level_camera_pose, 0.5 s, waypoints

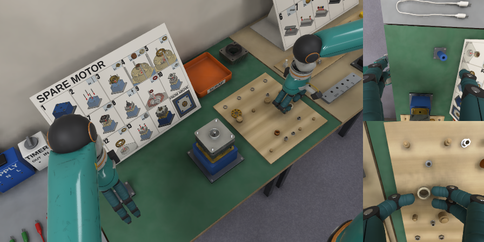R 266 766 559, 1 100 0, -82 0 -58, 26, tips 0 -23 129, 12 20 130, -12 21 130. L -217 607 237, 0 100 0, -57 0 82, 126, tips 0 76 146, 12 -74 147, -12 -74 147. Base. Camera 778, -9 82 56, 99 11 0
R567691390501600500418500442026t500500500i500500500m500500500 L446652309500600500443500582126t500500500i500500500m500500500 B500500500

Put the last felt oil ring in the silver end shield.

R567693390500600500418500442020t500505501i500496501m500496501
